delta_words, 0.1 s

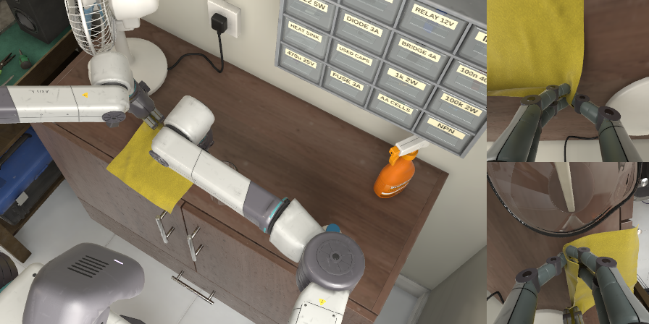R -101 1100 603, -2 98 18, -69 12 -71, 0, tips 0 -7 146, 12 5 147, -12 4 148. L -216 1096 712, 21 96 17, -71 3 70, 0, tips 0 8 146, 12 -5 148, -12 -5 147. Camera 1950, 1 88 48, 100 -1 0

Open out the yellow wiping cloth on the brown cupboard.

R right 26 down 10 away 26 tipaway 1 tipright 1t500512495i500491496m500490495 L right 25 down 11 away 28 tipaway 3 tipright 2t500491496i500509496m500506497
